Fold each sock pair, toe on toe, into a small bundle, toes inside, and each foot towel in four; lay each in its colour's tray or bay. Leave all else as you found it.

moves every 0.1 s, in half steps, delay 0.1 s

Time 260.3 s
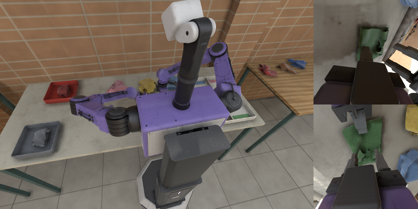C550 R513705438502600498479502598052e584607432 L501720435572568514567426511000e405651373

R483530496
R488530498
R494530500
R499532498
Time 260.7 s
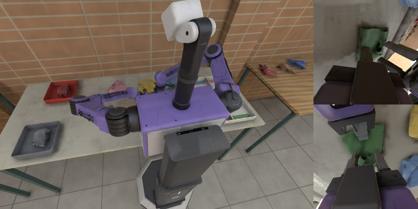C550 R510710437502600498479502598052e581610433 L501720435572568514567426511000e405651373

R500532500e496522506
R501530502
R501526502
R500522500
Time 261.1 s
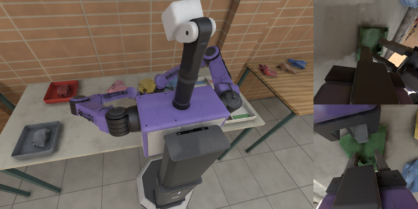C550 R510716438502600498479502598052e579614434 L501720435572568514567426511000e405650373

R500516500
hold
hold
hold
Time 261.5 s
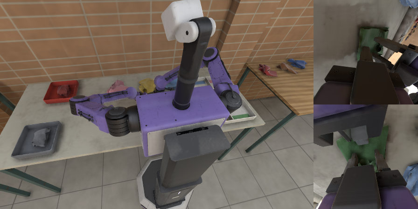C550 R510718438502600498479502598052e579615434 L501720435572568514567426511000e405650373

R503502501
R505506502
R510508503
R514506503 L499498498
R518504501 L501500497
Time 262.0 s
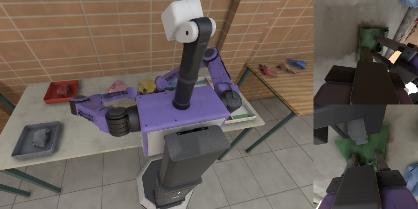C550 R511719438502600498479502598052e579615434 L501720435572568514567426511000e405650373

R520502502
R525502503
R529502503 L499502498
R532500504e532500500 L500502500
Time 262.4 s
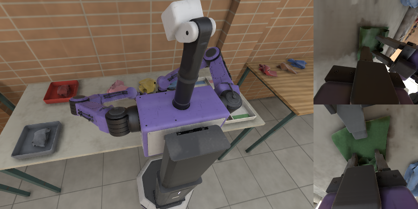C550 R515720438501600498479502598052e582615434 L501720435572568514567426511000e405650372

R534498503
R535498505
R533498508
R531498507
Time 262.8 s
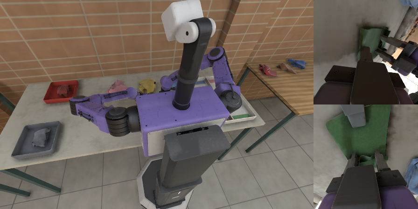C550 R521720439501600498479502598052e587615434 L501720435572568514567426511000e405651372

R529498508 L500502500
R524500505
R519500505
hold
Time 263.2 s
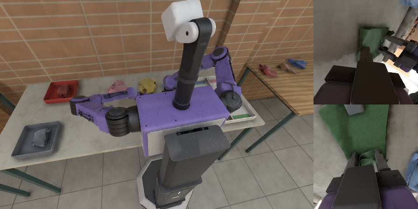C550 R526719441501600498479502598052e592614433 L501720435572568514567426511000e405651373

R505500502
hold
hold
R504500500
R510500503
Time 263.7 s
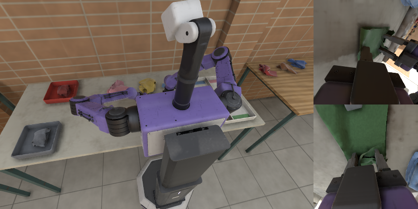C550 R527719441501600498479502598052e593613433 L501720435572568514567426511000e405651373

R515500505
R517500504
R519500505
R521500504e523504497
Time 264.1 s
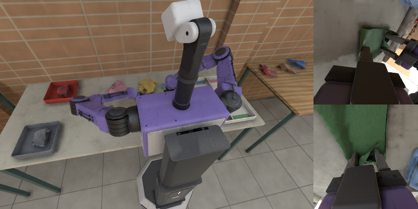C550 R530719442501600498479502598052e595613433 L501720435572568514567426511000e405651373

R521500504
R521500504
R523500503
R523500503
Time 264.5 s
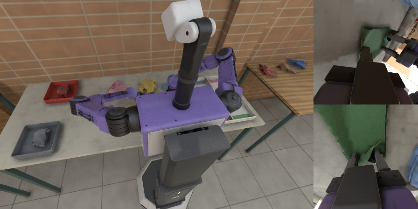C550 R533719442501600498479502598052e599614432 L501720435572568514567426511000e405651373

R524500505
R526500505
R526502506
R526502505
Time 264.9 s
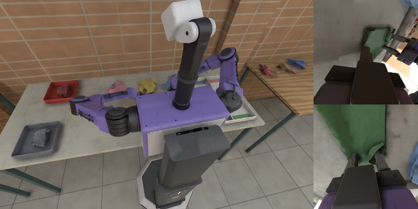C550 R537719443501600498479502598052e602613431 L501720435572568514567426511000e405651373

R524500505
R526498505
R526494505
R526492505e530500490
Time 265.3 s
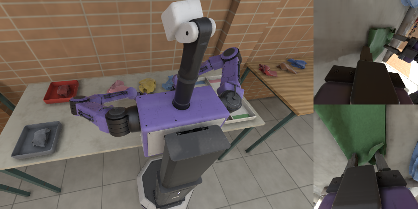C550 R541719444501600498479502598052e605613430 L501720435572568514567426511000e405651373

R524492505
R522494506
hold
hold
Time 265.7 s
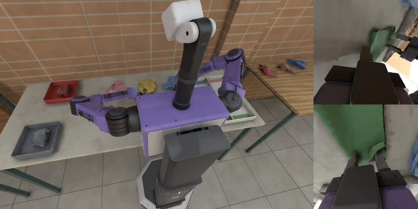C550 R546718445501600498479502598052e610613429 L501720435572568514567426511000e405651373

hold
hold
R500490500 L490492497500500504514
R499480498 L481484497497500510509
R497470499 L472476494497500514500
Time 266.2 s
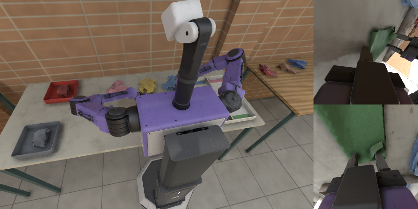C550 R546718445502600498479502598052e611612428 L500720435572568514567427511012e405650372

R497464499 L467472494496500517500
R496464500 L462468492496500517503
R493464499500502500503 L458464491496500517507
R488468496500508500500 L458460491496500517500
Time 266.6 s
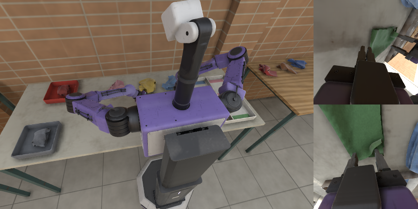C550 R545712445501600499479502598052e612609427 L495715434565575513574433512009e403644372

R481470495500516500494 L456460492496500517504
R471474492500520500500e484486502 L456462492498500516500
R461474490500522500500 L456464492498500516503
R455476490500522500500 L458466491496500517500e487476479
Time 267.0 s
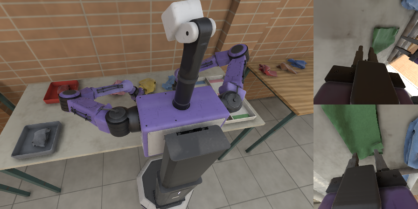C550 R542707444501600499487502599049e610606426 L487708432558581512580441513019e400637368

R451476490500522500497 L461468490496502517504
R453480491500524500500 L464472491496502517500
R456482492500524500500 L469476493496500517504
R465486495500522500500 L477484497496500517500
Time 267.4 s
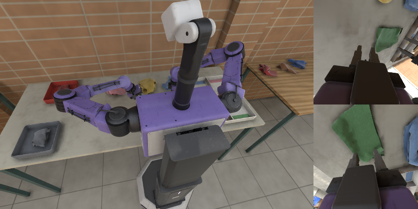C550 R534703443501600498501502600046e603603427 L480703431549586510585450514026e398633365

R476490495500520500500 L484490498495500515500
R488494496500514500500 L492494501498500512500
R496498500501508502503
L500500500
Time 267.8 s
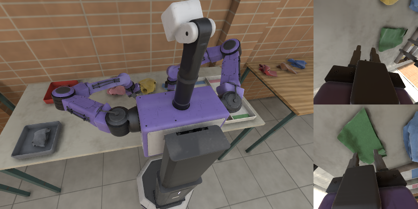C550 R529701442501600498513502599046e598600427 L476700430541591508589458515030e398630366

R502500499500500500497
hold
hold
hold
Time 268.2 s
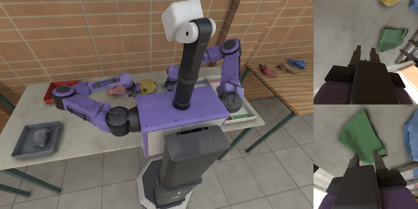C550 R529701442501600498514501599044e598600427 L476700430540591509590459515030e398629366

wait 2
R493502499500516500500
R486506497500532500503e482498503
R478510494500544500500
R475512493500548500495
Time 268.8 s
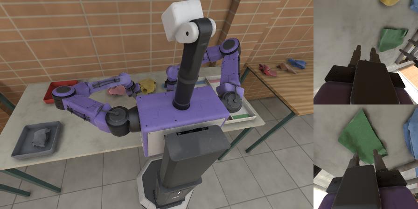C550 R529701442501600498522501598047e597599427 L476700430540591509590459515030e398629366

R473514492501548502500
R473514492501548502500
R473518492500546500500
R473518492500546500500e458500502
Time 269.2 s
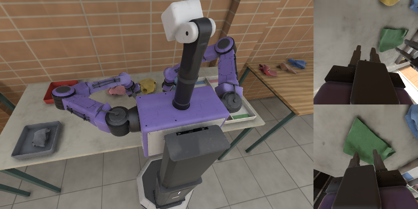C550 R524703441500600498549501587042e590598428 L476700430540591509590459515030e398629366

R473520492500546500500
R474520494501548502503
R476520495501548502500
R478518494500546500495
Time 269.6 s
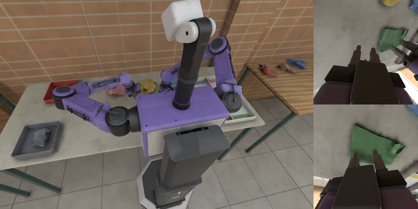C550 R519707439500600498572501570045e582597428 L476700430540591509590459515030e398629366

R478518494500546500500
R481520495500546500500e466502497
R488520496500546500500
R491520499501544502500
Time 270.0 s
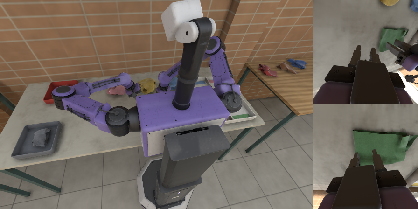C550 R516710438500600499588501547040e574597427 L476700430540591509590459515030e398629366

R496520500501530502500
R499524498500516500500
R499526498
R500530500
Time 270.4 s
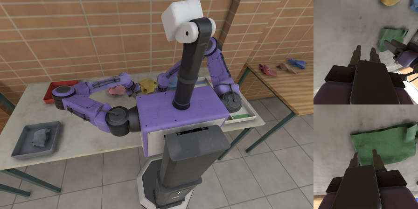C550 R515714438499600499596502528040e570598426 L476700430540591509590459515030e398629366

R500530500
R502530499
R499524498
R499518498
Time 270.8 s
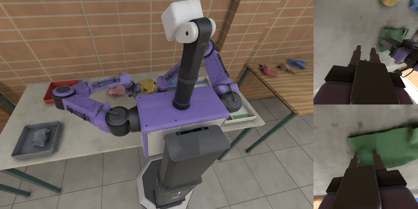C550 R515719438499600499596501527040e568601427 L476700430540591509590459515030e398629366

hold
R501508502500500500500
hold
hold
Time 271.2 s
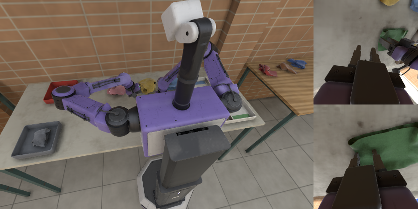C550 R514721438499600499596502527040e567602427 L476700430540591509590459515030e398629366

hold
R500504500500500500492
hold
hold
hold
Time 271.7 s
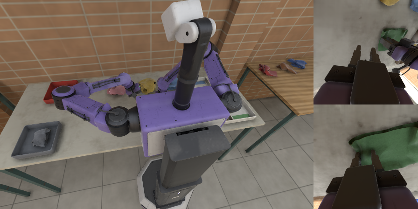C550 R514721438499600499596502527033e567602427 L476700430540591509590459515030e398629366

R500504500500500500495
hold
hold
hold
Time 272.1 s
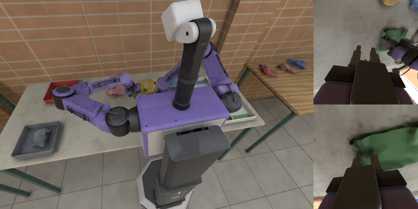C550 R514721438499600499596501527028e567602427 L476700430540591509590459515030e398629366

R501504502498500501493
hold
hold
hold
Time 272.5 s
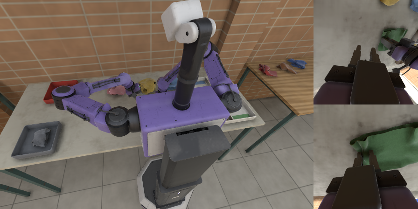C550 R514721438498600498596502527022e567602428 L476700430540591509590459515030e398629366

hold
R500506500500500500493
hold
hold
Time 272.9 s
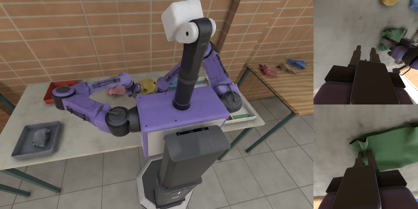C550 R514721438498600499596502527017e567602428 L476700430540591509590459515030e398629366

hold
R503506501500498500494
hold
R503506501
